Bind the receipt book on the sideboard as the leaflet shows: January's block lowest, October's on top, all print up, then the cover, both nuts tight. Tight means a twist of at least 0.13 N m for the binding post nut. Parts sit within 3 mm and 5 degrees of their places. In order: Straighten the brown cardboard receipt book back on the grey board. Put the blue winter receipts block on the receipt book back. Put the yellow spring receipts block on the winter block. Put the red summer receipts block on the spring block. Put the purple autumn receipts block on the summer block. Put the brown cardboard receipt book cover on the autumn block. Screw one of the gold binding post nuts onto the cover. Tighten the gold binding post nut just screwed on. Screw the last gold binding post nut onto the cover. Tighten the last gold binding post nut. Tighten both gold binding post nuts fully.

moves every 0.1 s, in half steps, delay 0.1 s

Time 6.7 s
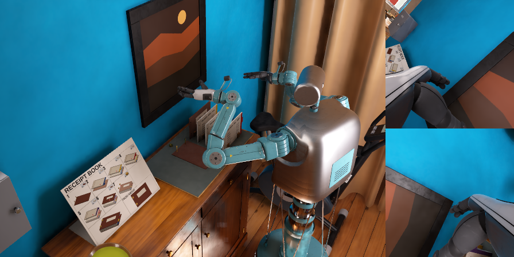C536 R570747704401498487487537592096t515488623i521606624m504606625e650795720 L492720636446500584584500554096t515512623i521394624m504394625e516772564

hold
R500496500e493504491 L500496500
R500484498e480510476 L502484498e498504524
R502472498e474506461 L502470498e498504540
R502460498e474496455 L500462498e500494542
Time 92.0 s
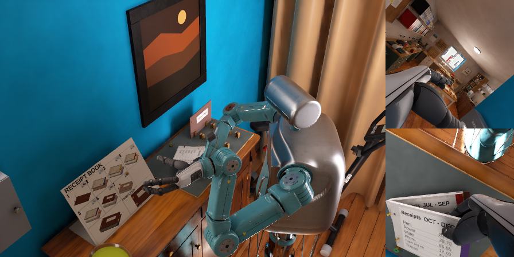C536 R494816610440530574522595480001t516546622i521563624m505561624e545764638 L468683448403500525525500597096t515512623i521394624m504394625e516754443

R494494497507500489500
R494492497509500487500
R492492497509500487500
R494492497507500489500
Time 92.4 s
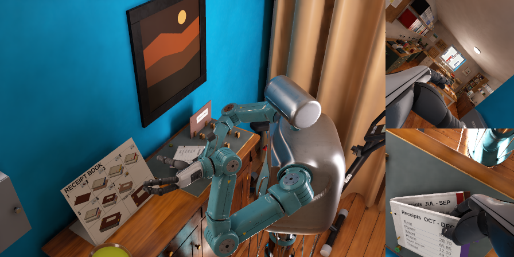C536 R493815609443530576530594485001t516546622i521563624m505561624e542763634 L468683448403500525525500597096t515512623i521394624m504394625e516754443

R496494500505500490500
hold
hold
R506500503502496500500
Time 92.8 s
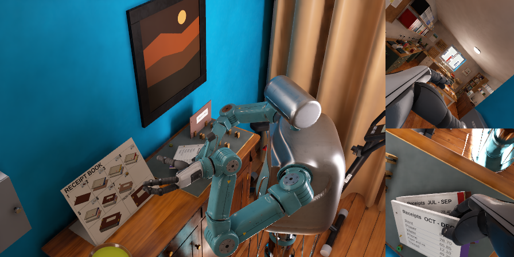C536 R492814609444531577535593488001t516546622i521563624m505561624e541762633 L468683448403500525525500597096t515512623i521394624m504394625e516754443

R512500503502492500500
R519500508500486500500
R525500511500482500500
R529500513500480500500
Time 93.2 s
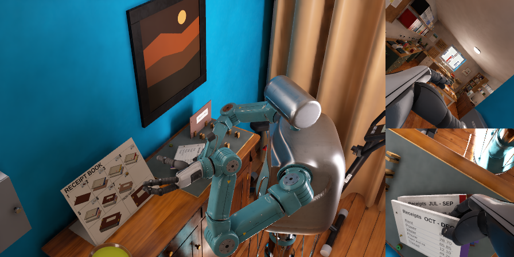C536 R495814610439531573536593491001t516546622i521563624m505561624e544762637 L468683448403500525525500597096t515512623i521394624m504394625e516754443

R529500513500482500500
R523500510500486500500
R515498508500490500500
R506498505500494500500
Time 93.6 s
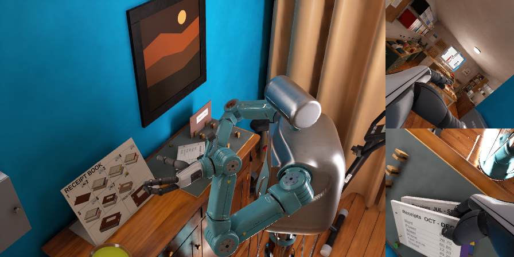C536 R500814612430531565537593495001t516546622i521563624m505561624e548761643 L468683448403500525525500597096t515512623i521394624m504394625e516754443

hold
hold
R502500498500500502500
R502502500498500504500
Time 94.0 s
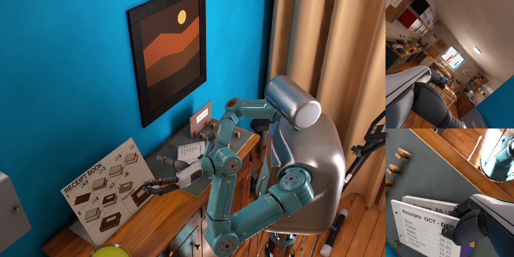C536 R501814613429531563537593496001t516546622i521563624m505561624e548760644 L468683448403500525525500597096t515512623i521394624m504394625e516754443

R504502500495502506500
R504502502495502508500
R504502502493500507500t501519491
R504502502491500509500
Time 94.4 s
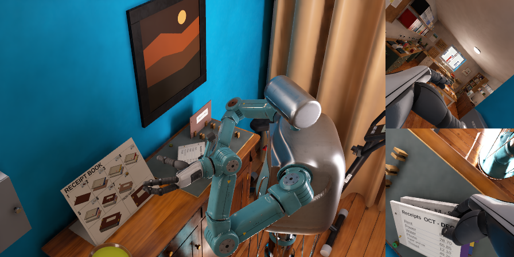C536 R501815613428530563533594493001t516546622i521563624m505561624e550761645 L468683448403500525525500597096t515512623i521394624m504394625e516754443

R504502502491502511500
R504504502491502509500
R504504500491500507500
R502502502493500505500
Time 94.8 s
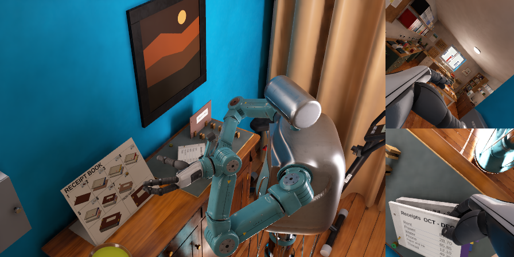C536 R502815613427529562526595486001t516546622i521563624m505561624e554761648 L468683448403500525525500597096t515512623i521394624m504394625e516754443

R502500502
R500500500500500502500
R500500500
hold
